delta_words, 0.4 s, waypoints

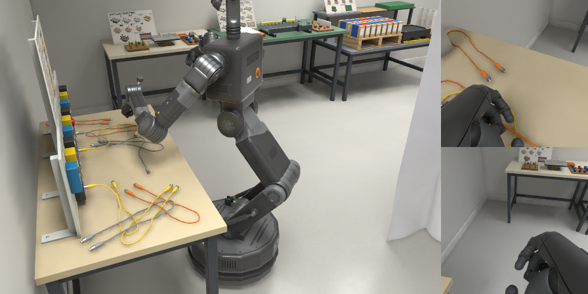R -206 645 2157, -54 83 -13, -24 0 97, 12, tips 17 28 106, 17 66 108, 6 44 74, -10 40 66, -21 39 60. L -446 801 1829, 32 84 45, 92 -15 -37, 12, tips 17 -28 107, 17 -66 108, 6 -44 74, -10 -40 66, -21 -39 60. Base. Camera 880, -1 48 88, 100 2 0

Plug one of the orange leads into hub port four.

R open 1t500500500i500500500m500500500r500500499l500500500 L right 10 down 12 away 12 tipaway 4 cw 27 tipleft 3 open 1t500500500i500500500m500500500r500499499l500500500 B500500500
